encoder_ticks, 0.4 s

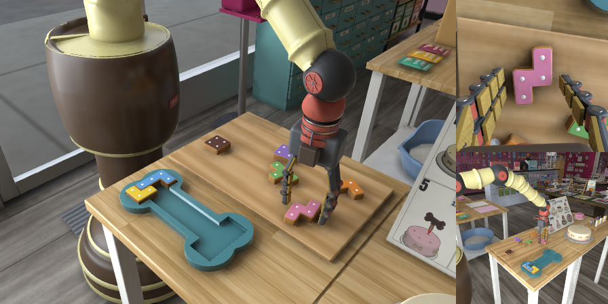R joints 30 51 21 57 0 51 73, 682 -376 37, 0 0 -100, -97 23 0, 72. Torso joints 260. Camera 713 -966 569, -26 77 -58, 94 33 1
2390,2625,2281,2701,2049,2630,2881,72,260

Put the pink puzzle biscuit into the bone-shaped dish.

2390,2625,2281,2701,2049,2630,2881,46,260
